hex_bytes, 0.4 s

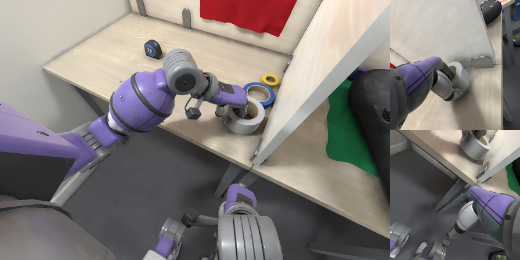R 80 463 39, -11 97 -20, 46 23 86, 96, tips 15 -12 123, 21 106 124, 4 106 125, -13 107 122. L 109 385 279, 17 99 3, -97 17 -19, 15, tips 16 -31 124, 20 -63 126, 4 -58 124, -12 -60 122. Camera 434, 0 85 53, 100 0 0

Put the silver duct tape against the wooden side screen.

8018008008008008000008008008008008008008008008008008008008607A18D6800800800FF3800800800800800800800800800800800800
